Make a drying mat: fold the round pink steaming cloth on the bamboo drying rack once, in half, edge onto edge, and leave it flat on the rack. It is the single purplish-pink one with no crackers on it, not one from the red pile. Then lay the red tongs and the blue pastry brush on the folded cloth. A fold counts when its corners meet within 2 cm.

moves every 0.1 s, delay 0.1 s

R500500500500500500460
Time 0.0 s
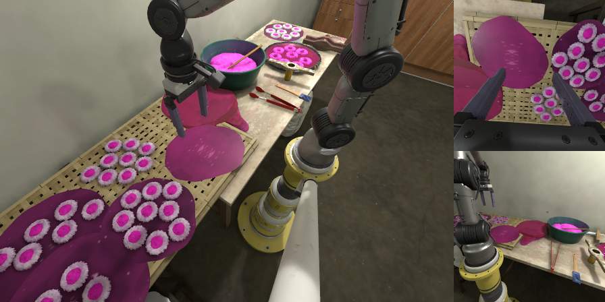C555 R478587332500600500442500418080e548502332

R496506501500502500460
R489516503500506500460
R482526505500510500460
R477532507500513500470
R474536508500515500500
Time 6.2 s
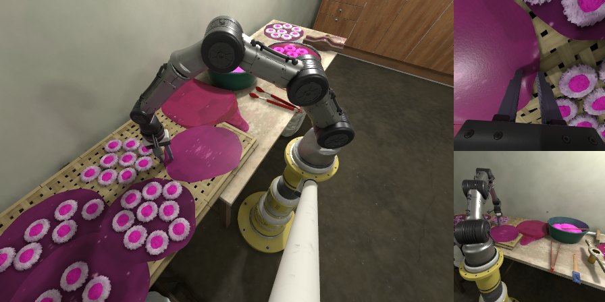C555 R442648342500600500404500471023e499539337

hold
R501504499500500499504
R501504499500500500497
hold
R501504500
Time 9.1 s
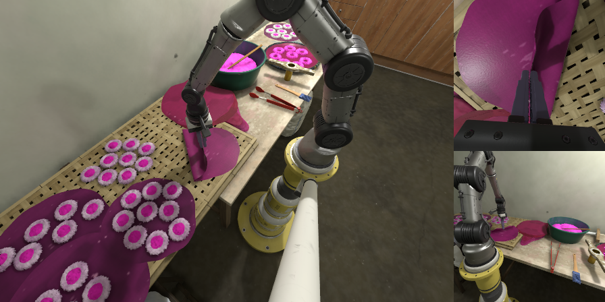C555 R480640353500600500404500471002e523519343

R542509513
R536509511
R528507509
R521505506
R511502503
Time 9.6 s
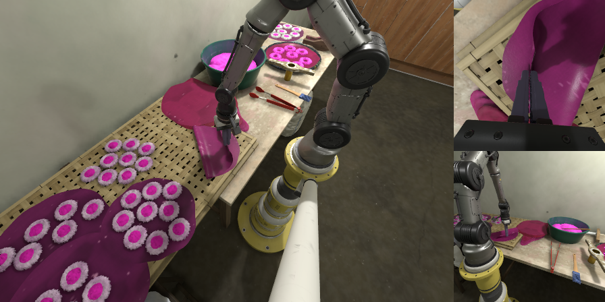C555 R501645359500600500404500471002e531516348

R503501501
hold
R500500500
hold
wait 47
R500502500
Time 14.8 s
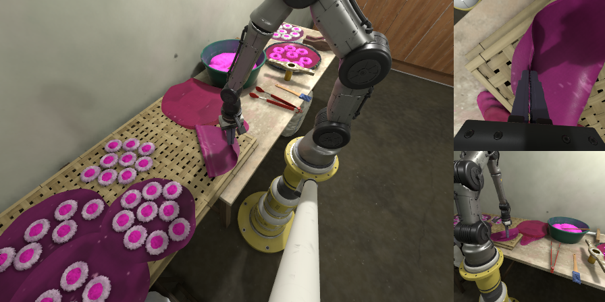C555 R504645360500600500404500471002e532516348

R499504501500501500511
R499504501
hold
R500500500
R501500500
R506500502
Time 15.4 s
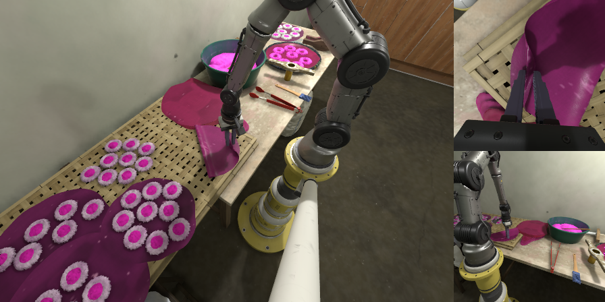C555 R504646360500600500404500472013e531517349

R513501504
R517501505
R519500505
R518499505
R517498505
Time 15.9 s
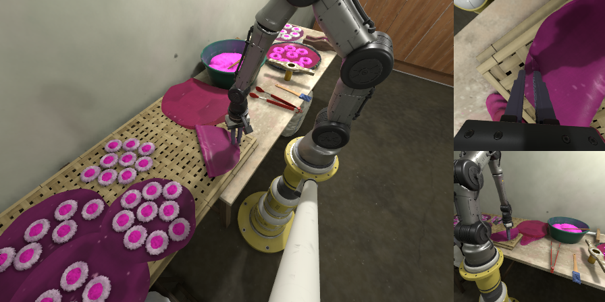C555 R511647362500600500404500472013e535516350

R514489506
R511478507
R511472511
R511472514
R508482509
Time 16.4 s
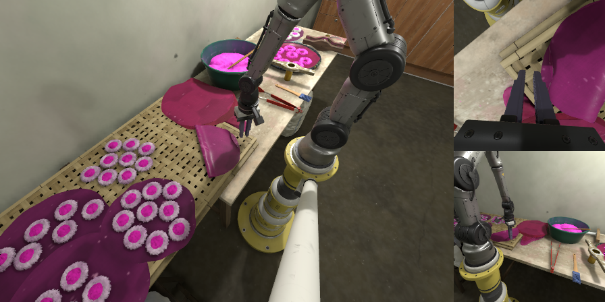C555 R518638366500600500404500472013e546510349

hold
hold
hold
hold
R490502496
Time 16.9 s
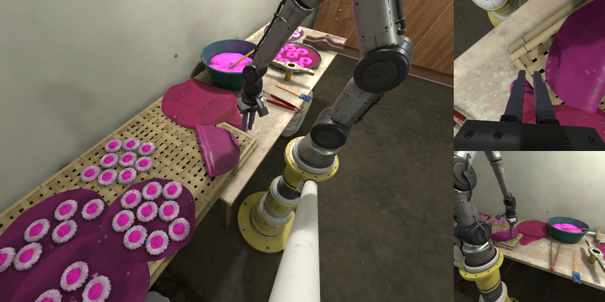C555 R520634369500600500404500472013e550508348

R480504491
R474506487
R470507486
R469508486500499500500
R472510487
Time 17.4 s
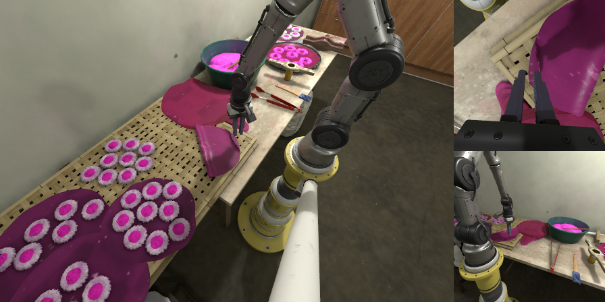C555 R510636364500600500404501472013e542511347

R480515490
R489518494
R495517497
R499514499
R503509501
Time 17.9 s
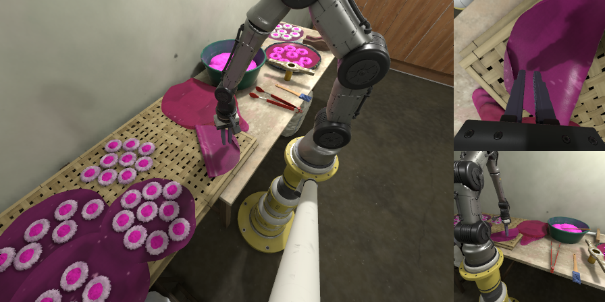C555 R500644359501600500404501471013e531517347

R507504503
R510502504
R513501504
R514500504
R514500504
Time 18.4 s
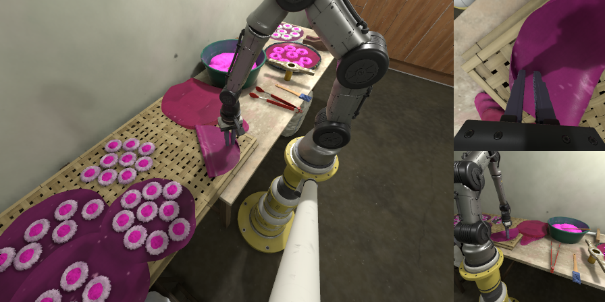C555 R504647360500600500404500471013e531517349

R515500504
R514499504
R514500504
R514499505
R513489505
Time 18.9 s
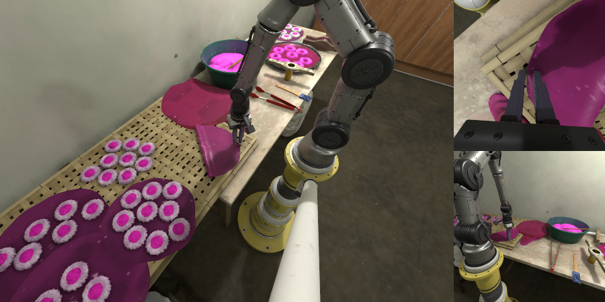C555 R512647363500600500404500471013e535516351

R511479507
R511472511
R511470513
R507481509
R503494503
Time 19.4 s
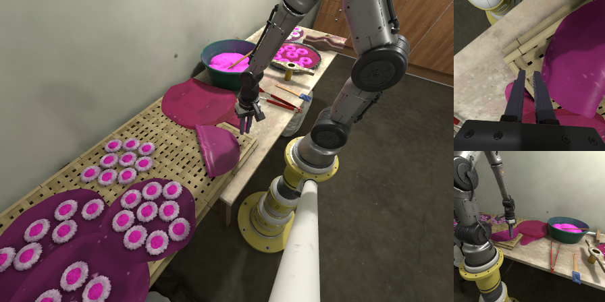C555 R519635368500600500404500471013e548509348

hold
hold
R507501510500497500500
R514501522500494500500
R520500531500491500500
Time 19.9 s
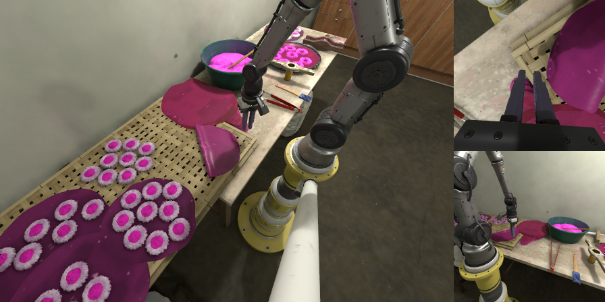C555 R522634371500600500405500468013e550508348

R524500537500489500540
R527500541501488500540
R529500543501487500540
R530501543501486499531
R529500544501487499500
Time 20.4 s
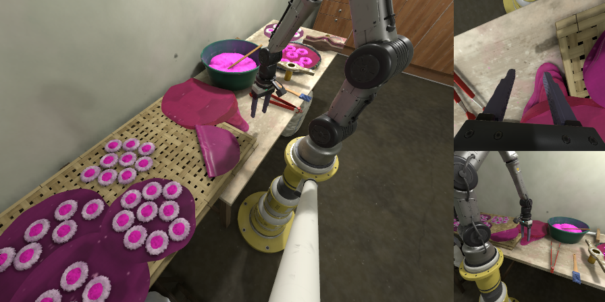C555 R536634393499600500415499448055e555509358

R529500544501487499500
R529500544501487500500
R529501543500487499500
R528501543500487499500
R526505541501487499500
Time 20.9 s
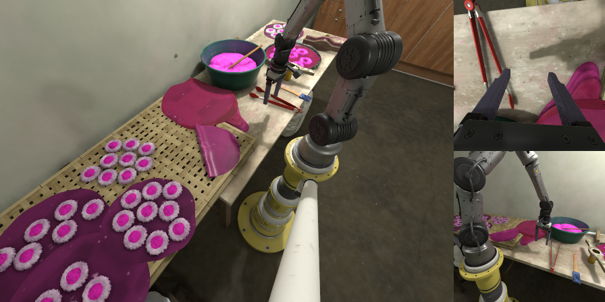C555 R552634416500600499430499429064e562513372

R524510536501489500500
R519515528501492500500
R514519521501496499500
R510519515
R506516510
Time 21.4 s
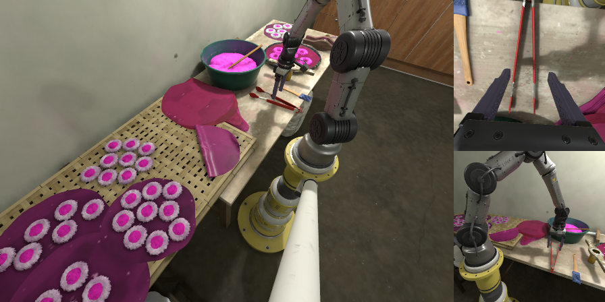C555 R562642432500600499441499419064e567521386

R503509505
hold
hold
hold
R498511500500499500500
R497521499
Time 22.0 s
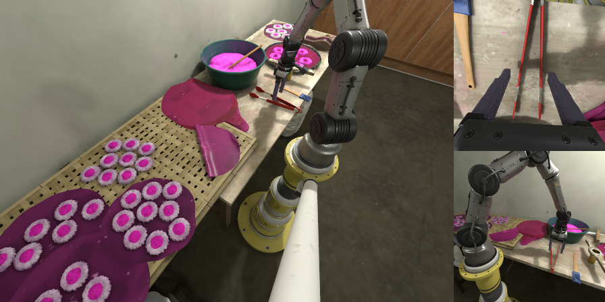C555 R564645434500600500441500419064e567524390

R497522499
R497517500
R498510500
hold
hold
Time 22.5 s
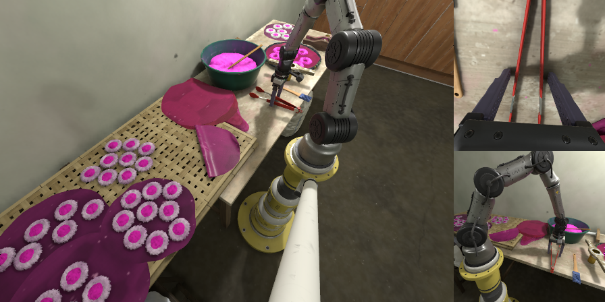C555 R562654434500600500442500419064e566530395

hold
R500500500500500500460
R500500500500500500460
R500500500500500500460
R500500500500500500460
R500500500500500500490
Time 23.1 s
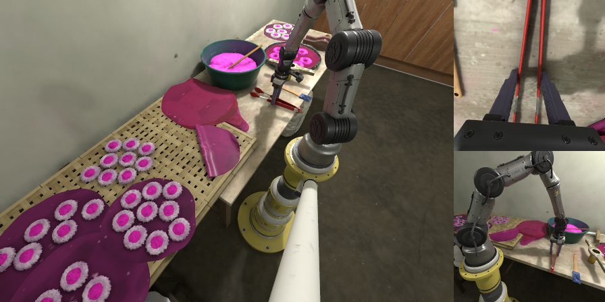C555 R562654434500600500442500419030e566530395

R500500500500500501492
R500500500500500500491
R500500500500500500493
R500500500500500500494
R500499500500500500494
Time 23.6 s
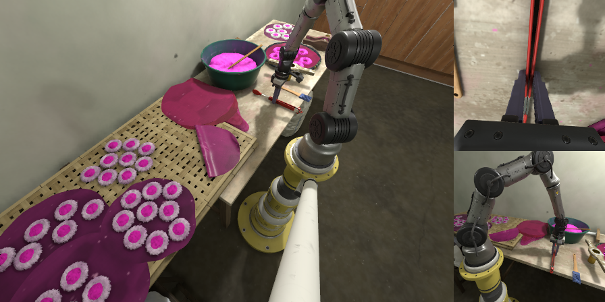C555 R562655434500600500442500419011e566530395

R500494500500500500495
R500486500
R500479499
R499474499
R498473498
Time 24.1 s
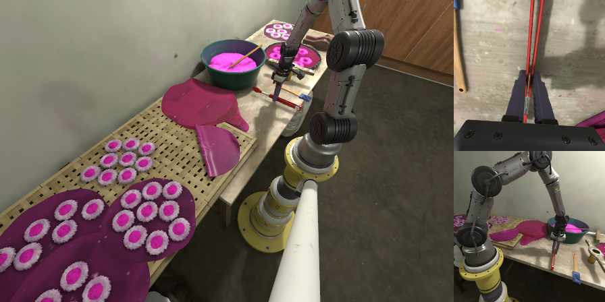C555 R562649434500600500442500419011e566527392

R497476496
R497484496
hold
R500498500
hold
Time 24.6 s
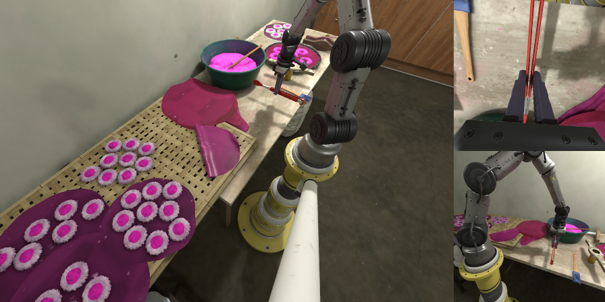C555 R561639432500600500442500419011e566521385

hold
R492498487
R484497473
R479496463
R475496458
R472496457
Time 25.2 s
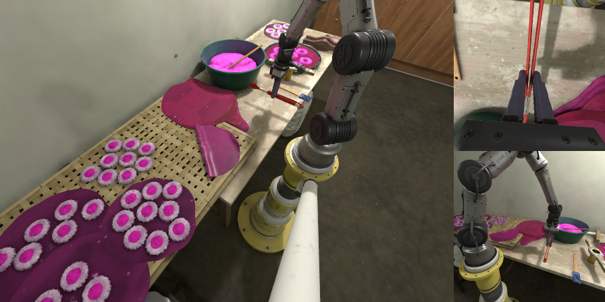C555 R555638422500600500442500419011e563517379

R469496458
R465497461
R462498464
R461499466499505501500
R461499466499510501500
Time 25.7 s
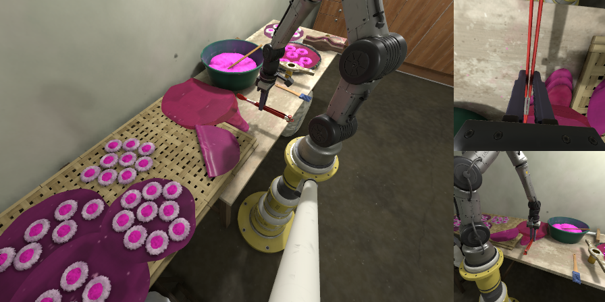C555 R537636400500600501442501419011e555512365

R461499466499515500500
R460499467500517500500
R460499468500518501500
R460499467499519501500
R460499467499519501500
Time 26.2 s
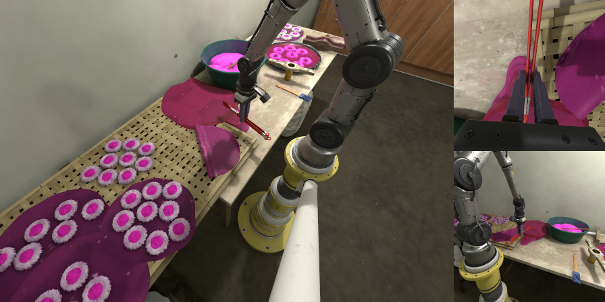C555 R516636382501600501422501437011e545512356

R460499467499518501500
R460499467499518501500
R462500468499516500500
R466504472499510500500
R471509477
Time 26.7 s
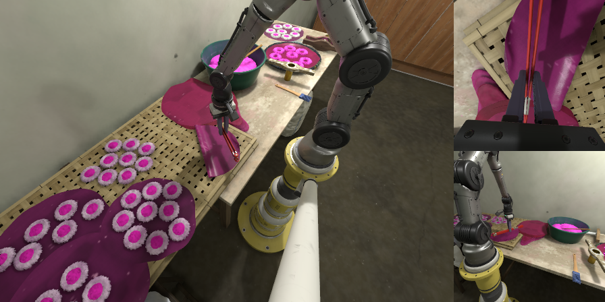C555 R495636364501600500406501466011e534514347

R480516484
R488520491
R494518496
R498513498
R500507499
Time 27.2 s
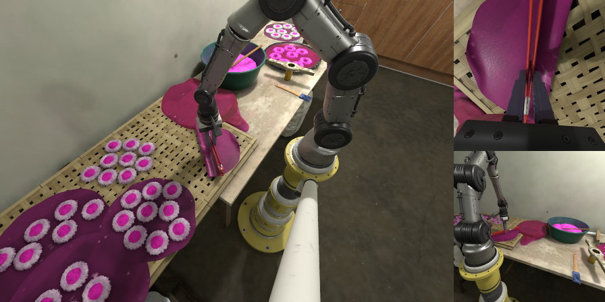C555 R485644356500600500405500469011e523520346

hold
hold
hold
R500500500501500500521
hold
R500500500500500500500
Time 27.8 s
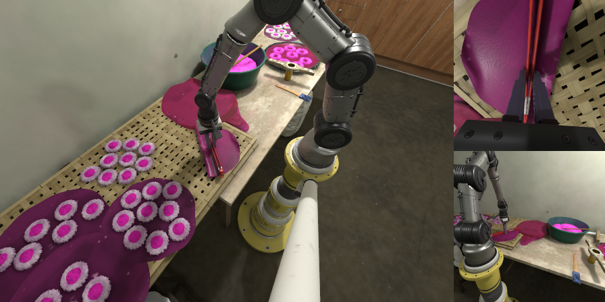C555 R485646356500600500405500469016e522521346

hold
R500500500500500500526
hold
hold
hold
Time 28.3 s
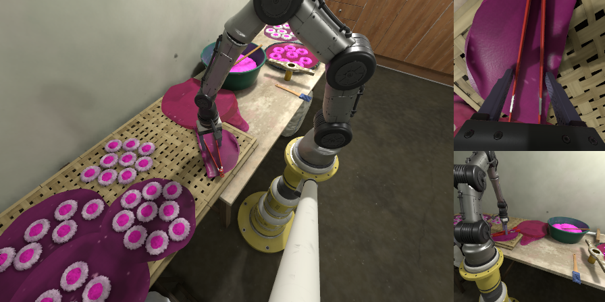C555 R485646356500600500405500469058e522521346

R500493501
R501480502
R507472507
R517470516
R527477525500499500500
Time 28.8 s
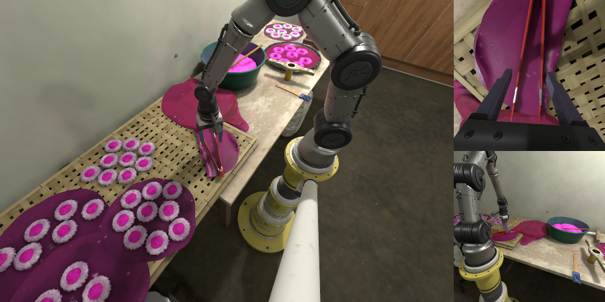C555 R487639357500600500405500469058e527517345

R535489532500496500500e524487513
R539498536500493499488
R539501537500493499500
R539501538501493500500
R539501538501492500500
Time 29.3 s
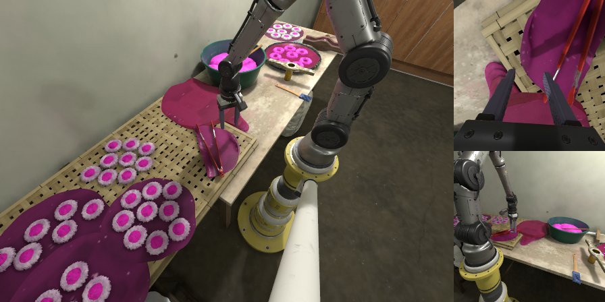C555 R505633374500600499408500462046e541511352

R540502537501492499500
R540502537501492499500
R539501538501492499500
R539501538501492499500
R539501538501492499500
